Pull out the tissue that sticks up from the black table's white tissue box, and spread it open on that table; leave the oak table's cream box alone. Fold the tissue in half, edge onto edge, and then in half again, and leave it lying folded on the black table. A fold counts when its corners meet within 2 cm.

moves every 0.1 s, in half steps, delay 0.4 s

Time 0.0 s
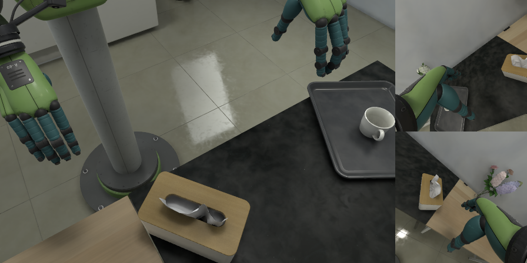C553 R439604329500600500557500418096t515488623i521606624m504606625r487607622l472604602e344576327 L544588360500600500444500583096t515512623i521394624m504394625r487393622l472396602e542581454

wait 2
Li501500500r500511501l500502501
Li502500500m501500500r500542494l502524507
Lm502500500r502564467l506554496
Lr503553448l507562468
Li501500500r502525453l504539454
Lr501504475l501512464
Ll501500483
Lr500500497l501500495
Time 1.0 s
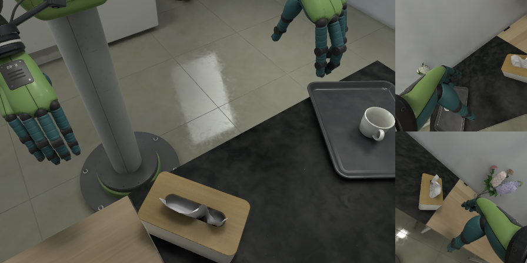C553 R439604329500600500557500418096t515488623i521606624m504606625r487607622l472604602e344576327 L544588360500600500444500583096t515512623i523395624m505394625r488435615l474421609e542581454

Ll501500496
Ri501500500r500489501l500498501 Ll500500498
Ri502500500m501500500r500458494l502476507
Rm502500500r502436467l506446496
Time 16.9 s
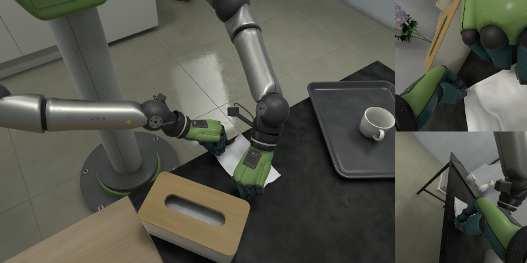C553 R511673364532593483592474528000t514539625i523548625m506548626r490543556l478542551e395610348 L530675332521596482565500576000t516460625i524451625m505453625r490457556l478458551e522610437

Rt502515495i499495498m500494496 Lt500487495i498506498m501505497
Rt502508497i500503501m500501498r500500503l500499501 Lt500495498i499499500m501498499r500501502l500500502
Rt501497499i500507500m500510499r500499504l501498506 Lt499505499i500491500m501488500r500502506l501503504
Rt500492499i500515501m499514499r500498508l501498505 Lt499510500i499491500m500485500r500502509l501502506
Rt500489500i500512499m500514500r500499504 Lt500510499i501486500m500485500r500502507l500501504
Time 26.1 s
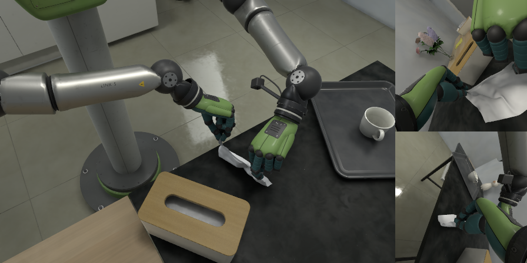C553 R513657364516593466595495530000t515542625i524548625m508550627r489543556l478542551e404598345 L534654335497594466567527569000t515459626i525451625m508451627r490457556l478458551e527607444

R501522501 L504530504
R501522501 L503532503
R501520501 L501532501
R501518501 L501526501
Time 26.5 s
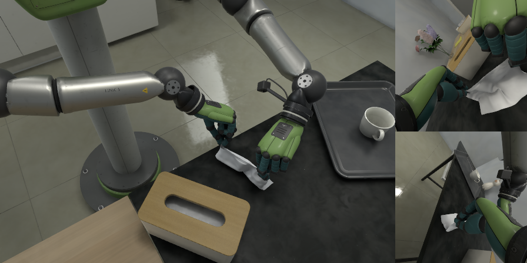C553 R514662364516593466595495530000t515542625i524548625m508550627r489543556l478542551e405600346 L538659337496594466567528569000t515459626i525451625m508451627r490457556l478458551e526608443

L501516501
R500504500
hold
hold
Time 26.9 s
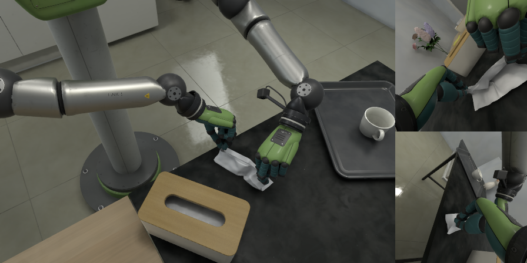C553 R515666364516593466595495530000t515542625i524548625m508550627r489543556l478542551e405602348 L539665337496594466567528569000t515459626i525451625m508451627r490457556l478458551e524610442

hold
R506510503 L511506508
R513520507 L523512517
R514522508 L526516519
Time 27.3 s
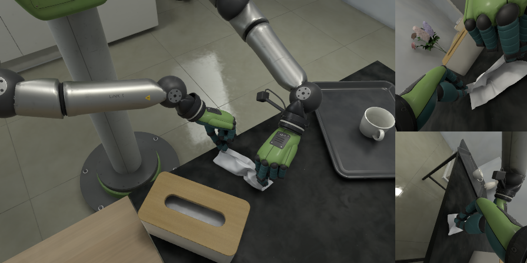C553 R515668364516593466595495530000t515542625i524548625m508550627r489543556l478542551e406603349 L539667337497594466567528569000t515459626i525451625m508451627r490457556l478458551e523610441

R511518508 L520516517
R507518507 L514518514
R507516507 L512518511
R504510504 L506512506
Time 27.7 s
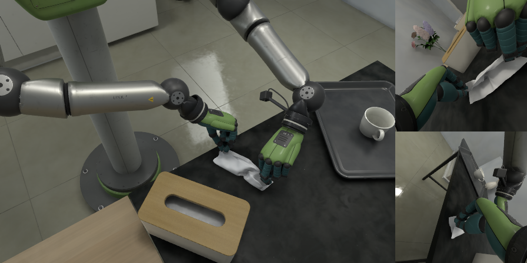C553 R517671365516593466595495530000t515542625i524548625m508550627r489543556l478542551e407604351 L543669340497594466567528569000t515459626i525451625m508451627r490457556l478458551e523610441

L501504501
R500500500
hold
Rm498491495 Lm498508496
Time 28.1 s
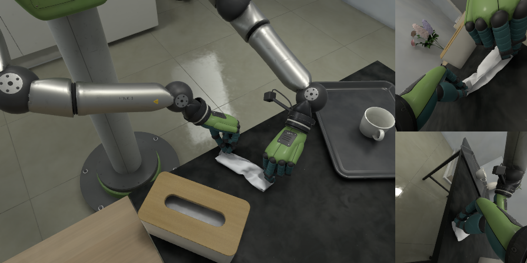C553 R518674367516593466595495530000t515542625i524548625m508550627r489543556l478542551e409606354 L546673343496594466567528569000t515459626i525451625m508451627r490457556l478458551e523610441

Rt501508497i499499499m498496496r500500502l500499501 Lt500489497i498503499m498504497r500501502l500501501
Rt500498499i500507501m499504498r500499504l501498505 Lt500500498i499495500m499495498r500501503l501501503
Rt500491500i501512501m499510498r501497507l501497506 Lt500507499i500488501m499489499r500503508l501502507
Rt500489500i501511501m500510499r501498507l501498506 Lt500509499i499491499m500488499r500502505l501502505
Rt500490500i499508500m500508500 Lt500509499i500489498l500501502
Rt500496500m500503500r500500502 Lt500504500i500495499m500497500r500500502l500500502
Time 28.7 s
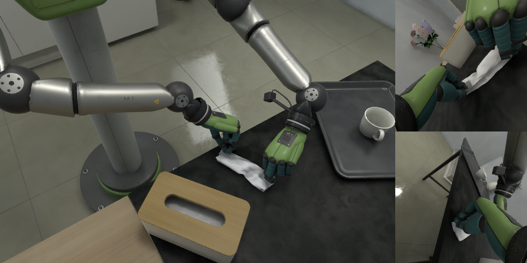C553 R518674367516593466595495530000t515543625i524549625m507551627r489543557l478541551e409606354 L546673343497594466567528569000t515459626i524450626m507450627r490457557l478459551e523610440

Rr500500502l500500502 Ll500500502
Ll501501502
Lr500500502l500500502
hold
